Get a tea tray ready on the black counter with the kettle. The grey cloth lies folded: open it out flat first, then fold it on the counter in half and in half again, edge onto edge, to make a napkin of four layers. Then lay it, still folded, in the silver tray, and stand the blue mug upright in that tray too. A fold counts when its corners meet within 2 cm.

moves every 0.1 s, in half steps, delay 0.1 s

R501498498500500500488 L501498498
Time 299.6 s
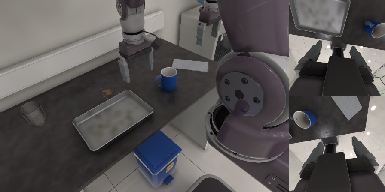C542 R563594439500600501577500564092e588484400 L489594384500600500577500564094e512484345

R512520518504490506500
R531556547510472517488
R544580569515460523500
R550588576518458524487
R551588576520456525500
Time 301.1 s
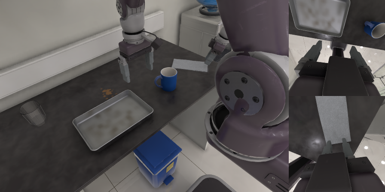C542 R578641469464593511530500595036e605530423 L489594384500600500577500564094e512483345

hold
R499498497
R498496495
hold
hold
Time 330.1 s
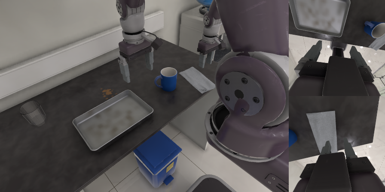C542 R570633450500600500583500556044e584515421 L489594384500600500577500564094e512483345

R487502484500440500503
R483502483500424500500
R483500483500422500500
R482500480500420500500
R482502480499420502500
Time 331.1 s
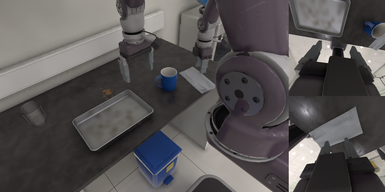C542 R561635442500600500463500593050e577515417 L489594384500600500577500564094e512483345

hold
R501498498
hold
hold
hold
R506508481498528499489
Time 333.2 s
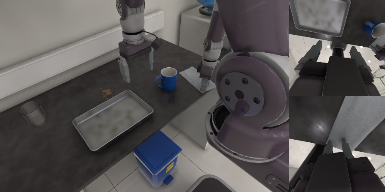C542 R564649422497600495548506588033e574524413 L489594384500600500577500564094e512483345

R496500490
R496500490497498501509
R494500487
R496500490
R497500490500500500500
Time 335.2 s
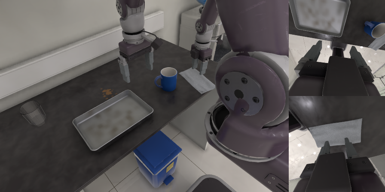C542 R559636441500600500455500589050e576516416 L489594384500600500577500564094e512483345

hold
R500522500
R500546500500502500500
R500554500
R498550499502502501500
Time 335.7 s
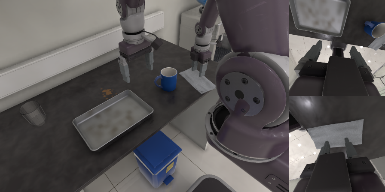C542 R559642441500600499456501590050e575523418 L489594384500600500577500564094e512483345

R499538497502502501500
R501526496502502501492
R501512496
R499502497500500500490
R499502497500500500490
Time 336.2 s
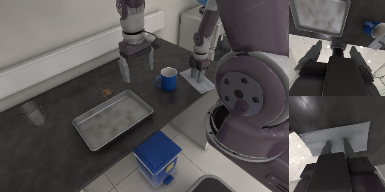C542 R559649441500600500457500590032e574528419 L489594384500600500577500564094e512483345

R499502497500500500493
R499502497
R498502495500500500492
hold
R500502496498500499493
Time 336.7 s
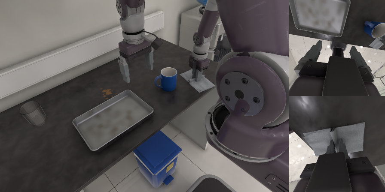C542 R558649441500600501457499590017e573528418 L489594384500600500577500564094e512483345

R499502497
R499502497500500500495
R498502495500500500495
hold
R498502495
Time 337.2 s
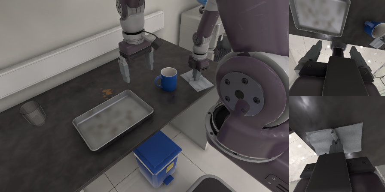C542 R558649441500600500457500590004e573528418 L489594384500600500577500564094e512483345

hold
R499494497
R501486498
R501470498
R501458496
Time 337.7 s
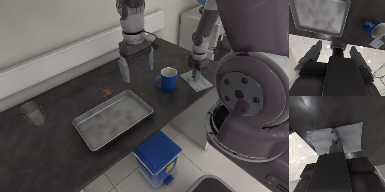C542 R557648441500600500457500590003e573525418 L489594384500600500577500564094e512483345

R501468496
hold
R500498500
hold
hold
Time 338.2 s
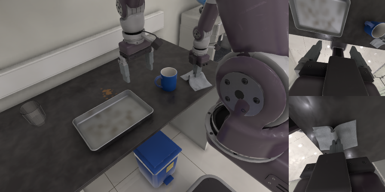C542 R557643441500600500457500590003e574522417 L489594384500600500577500564094e512483345

hold
R501492498502500501500
R500468504506500502500
R499442513511500504500
R500428517512500507500
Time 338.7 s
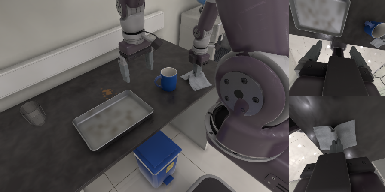C542 R557639442499600503457497590003e575516416 L489594384500600500577500564094e512483345

R501428520512500507500
R501446530515508506500
R499466545519516506500
R500484554522522504500
R500494560522526504500
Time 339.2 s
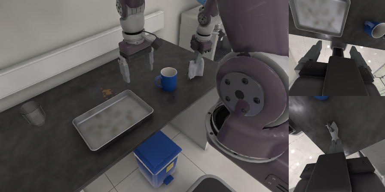C542 R557625450494598517465482592003e579508412 L489594384500600500577500564094e512483345

R502500561522528504500
R502500561522528504500
R502500561522528504500
R502502555522526504500
R503518519514518503500
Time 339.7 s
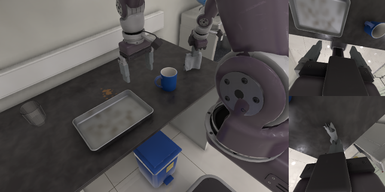C542 R557625466496593536489464592003e582518409 L489594384500600500577500564094e512483345

R503532477
R502532451
R503524439
R505526433
R505534433e501522464
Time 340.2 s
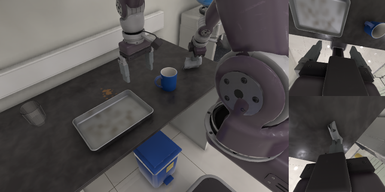C542 R558632459497592540494460591003e583525400 L489594384500600500577500564094e512483345

R505544438e499528470 Le499500502
R504548441e494528478
R504548446e491528486
R506544453e489526489 Le500504500
R505526461e490512492
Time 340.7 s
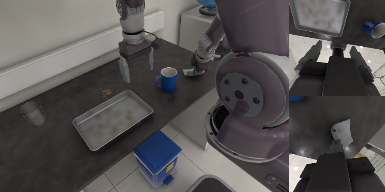C542 R559646443498592540494460591003e582532394 L489594384500600500577500564094e512484345

R504508469e492500493
R501498481e495498496
Re496500499
hold
hold
